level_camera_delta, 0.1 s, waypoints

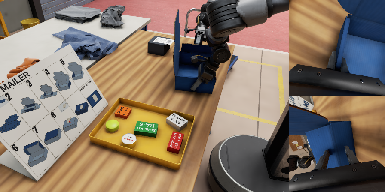R 286 544 1154, -30 53 -80, 10 85 52, 50. L 236 606 884, -41 91 8, 19 0 98, 9. Base. Camera 635, 0 60 80, 100 0 0

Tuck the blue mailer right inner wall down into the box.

R496501485515502499501 L499511500500499502498 B500500500
